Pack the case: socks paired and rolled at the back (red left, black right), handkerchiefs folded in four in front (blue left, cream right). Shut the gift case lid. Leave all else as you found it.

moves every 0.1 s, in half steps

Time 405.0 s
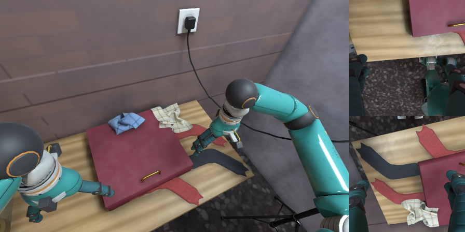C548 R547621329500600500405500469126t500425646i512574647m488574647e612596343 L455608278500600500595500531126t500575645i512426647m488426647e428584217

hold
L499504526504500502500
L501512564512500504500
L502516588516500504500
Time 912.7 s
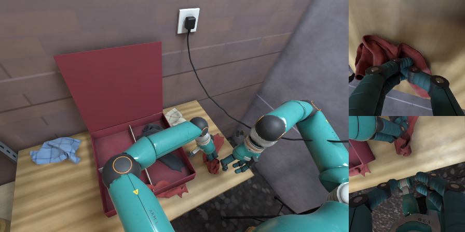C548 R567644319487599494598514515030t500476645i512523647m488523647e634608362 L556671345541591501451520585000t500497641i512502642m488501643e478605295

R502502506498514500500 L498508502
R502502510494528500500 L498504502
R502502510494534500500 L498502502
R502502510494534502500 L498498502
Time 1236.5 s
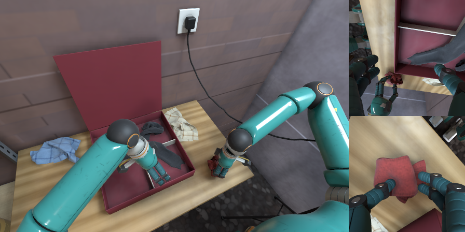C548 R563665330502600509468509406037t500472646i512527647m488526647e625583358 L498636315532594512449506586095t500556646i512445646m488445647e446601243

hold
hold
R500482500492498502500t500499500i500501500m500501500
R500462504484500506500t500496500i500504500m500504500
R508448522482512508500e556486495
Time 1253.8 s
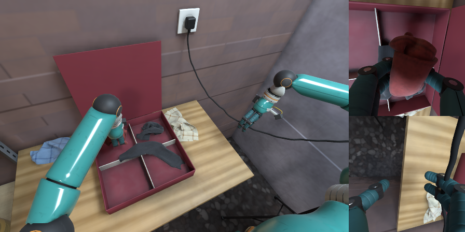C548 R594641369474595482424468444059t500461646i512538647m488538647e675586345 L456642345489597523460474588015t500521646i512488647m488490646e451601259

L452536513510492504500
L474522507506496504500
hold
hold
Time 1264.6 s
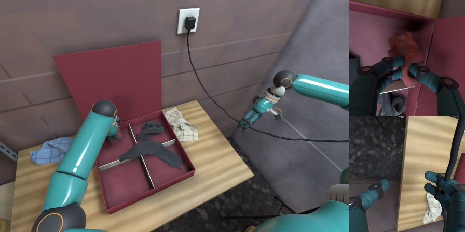C548 R594641369474595482424468444060t500461646i512538647m488538647e675586345 L445653358481593532453463580006t500511644i512489646m488488645e453606265

hold
hold
hold
hold
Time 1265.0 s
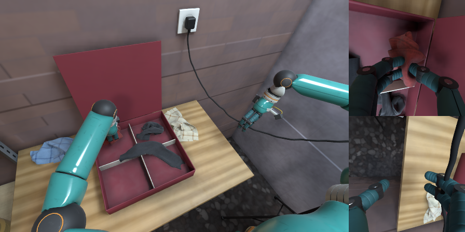C548 R594641369474595482424468444060t500461646i512538647m488538647e675586345 L445653358481593532453463580006t500511644i512489646m488488645e453606265

L496498504514500508500
L494498506528500517500
L494498504534500519500
L494500504534500519500
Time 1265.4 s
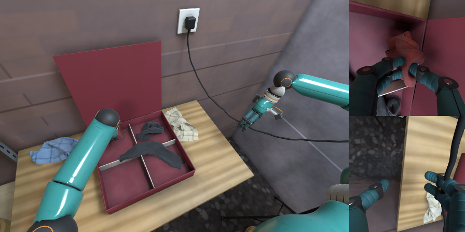C548 R594641369474595482424468444060t500461646i512538647m488538647e675586345 L444653359472584546457447573006t500511644i512489646m488488645e450607258

L496504502532500519500
L498508498530500519500m500503499
L500514492526500515500
L504520486518502510500
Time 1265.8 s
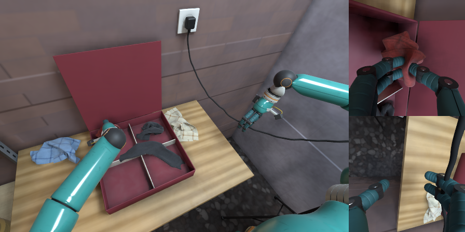C548 R594641369474595482424468444060t500461646i512538647m488538647e675586345 L443654359462568563465427559005t500511644i512489646m488489645e447610250

L508522480510502504500
L510524478
L511522476496500498500
L509520476488500494500
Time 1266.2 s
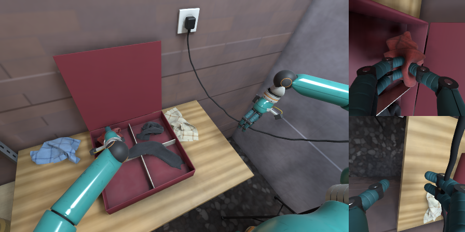C548 R594641369474595482424468444060t500461646i512538647m488538647e675586345 L445659355462565565467424556005t500511644i512489646m488489645e446611245

L509518476484500492500
L508516480486500492500
L504510488490500496500
L500504496496500498500
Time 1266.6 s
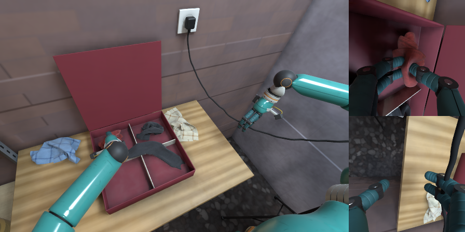C548 R594641369474595482423468444060t500461646i512538647m488538647e675586345 L447662351465573559463431563005t500511644i512489646m488489645e446610245

L500500500
hold
hold
hold
L502496492492500496500
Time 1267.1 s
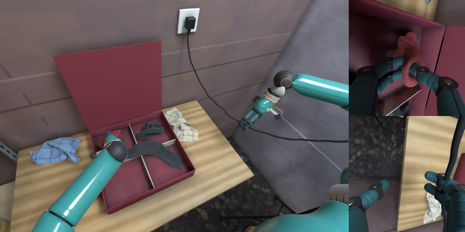C548 R594641369474595482424468444060t500461646i512538647m488538647e675586345 L447662350466573559463432563005t500511644i512489646m488489645e446610245

L504494482484500490500
L506496478480500488500
L508500478480500490500
L510502480480500490500
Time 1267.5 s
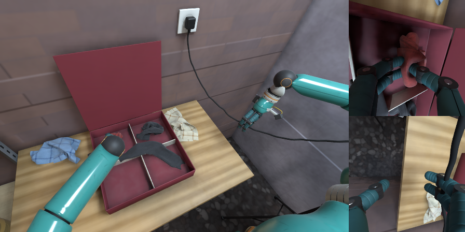C548 R594641369474595482424468444060t500461646i512538647m488538647e675586345 L448662346472583548458444572005t500511643i512488646m488489645e446608245

L508506482484500490500
L504504490490500494500
L502502496
hold
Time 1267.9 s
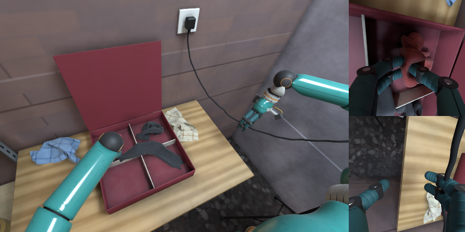C548 R594641369474595482424468444060t500461646i512538647m488538647e675586345 L449663343476588541456452576005t500511643i512488646m488489645e446607246

hold
hold
L492474514490500496500
L485450530480500490500e515480554
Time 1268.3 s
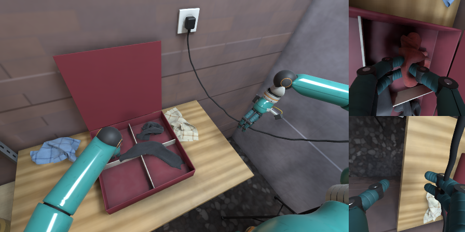C548 R594641369474595482423468444060t500461646i512538647m488538647e675586345 L448659345478590537455457578005t500511643i512488646m488489645e447607248

L485440540474500485500t500496499
L483444544472500483500
L483454542474500483500i500505498
L487470536476500487500m500504499
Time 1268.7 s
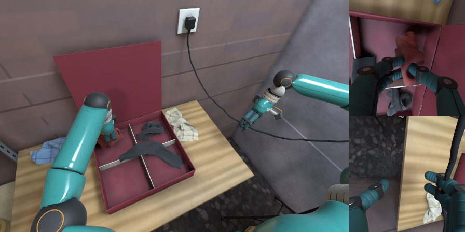C548 R594641369474595482423468444060t500461646i512538647m488538647e675586345 L445648354490598518451479585005t500510644i512488646m488489645e454603267

L491490526482498492500
L496508516490498496500t500496498
L496520506
L498528502504500502500
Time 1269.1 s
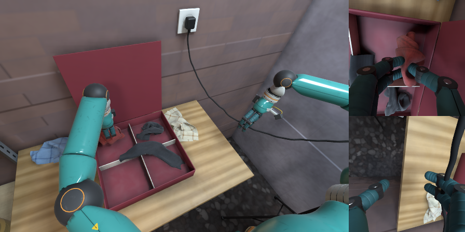C548 R594641369474595482424468444060t500461646i512538647m488538647e675586345 L444651356493599512450486585004t500510643i512488646m488489645e460603277

L498530500508500504500t500496499
L498526500508500504500
L500516500
Lm500504499
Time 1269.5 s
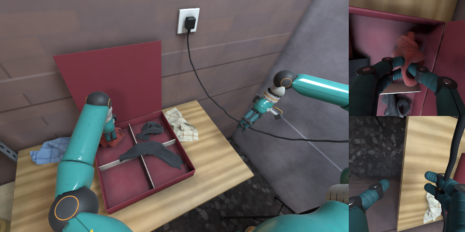C548 R594641369474595482424468444060t500461646i512538647m488538647e675586345 L444655357490598516450481585004t500510644i512488646m488489645e457606273

Lt500495498i500506498
hold
L500498500
L500482498
L502462496
L506452494
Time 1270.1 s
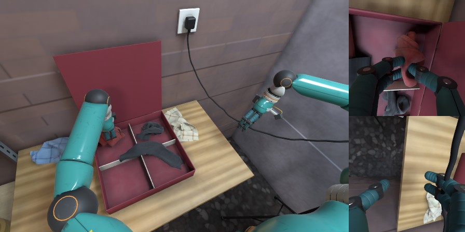C548 R594641369474595482423468444060t500461646i512538647m488538647e675586345 L444651356491598516450481585004t500510644i512489646m488489645e457604273

L508452494
L508452490500498500500
Re500500500 L510450490500496500500e500470494
L512448490500496500500
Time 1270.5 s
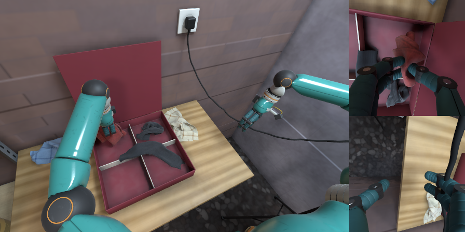C548 R594641369474595482424468444060t500461646i512538647m488538647e675586345 L446640354490598516449481584004t500510644i512489646m488489645e457599272

L516446490498494500500
L518450490498494500500
L520454490500492500500
L522456488500490500500
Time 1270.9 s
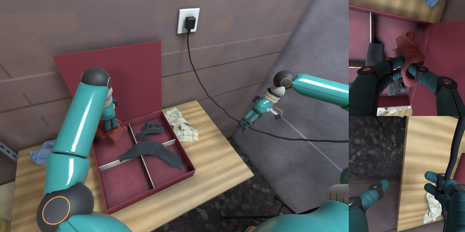C548 R594641369474595482424468444060t500461646i512538647m488538647e675586345 L450629352489598515445481581004t500510644i512489646m488489645e458594272

L524456491500490500500
L530460493498488500500
L536466495498486498500
L540468495498484498500
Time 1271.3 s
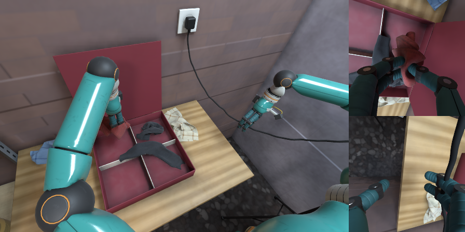C548 R594641369474595482423468444060t500461646i512538647m488538647e675586345 L456621350488598514438482576004t500510644i512489646m488489645e460590272

L542468495498484498500
L552476497498478498500e516476510
L566486497496472496500e518470510
L572490500496472496500e522470514
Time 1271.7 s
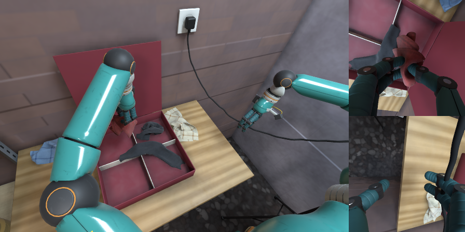C548 R594641369474595482423468444060t500461646i512538647m488538647e675586345 L468616349488599510426484565004t500510644i512489646m488489645e463585275

L572490502496472496500m500504499e526470517
L572494502496472496500e526478519
L572494500498474496500e524478517
L572500498498474496500e524476513
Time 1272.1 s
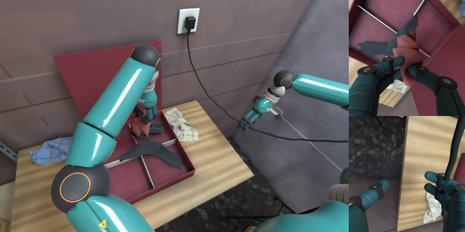C548 R594641369474595482424468444060t500461646i512538647m488538647e675586345 L482614349489599506415487550003t500510644i512489646m488489646e468579278

L572500498498474494500e524482515
L572500498498474494500
L570500496498476496500
L572498498498476496500
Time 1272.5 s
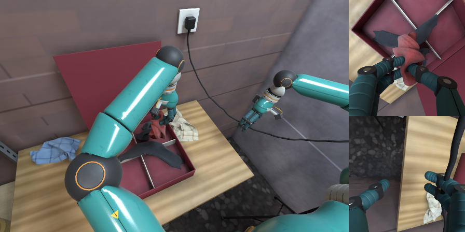C548 R594641369474595482424468444060t500461646i512538647m488538647e675586345 L498614349491600503406491533003t500510644i512489646m488490646e474576282

L572498500498476496500
L572502500498476496500
L570506500500478496500e528492519
L568508500500480496500e528490517
